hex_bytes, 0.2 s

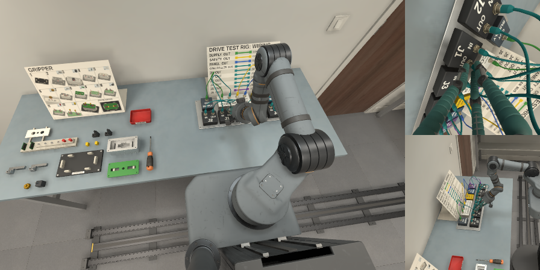R 163 836 605, -21 75 63, -94 -32 7, 17. Base. Head -8 62. Camera 912, 0 88 47, 100 0 0

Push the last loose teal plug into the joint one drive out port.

8447DF83B80081E80AFFF800800800800800
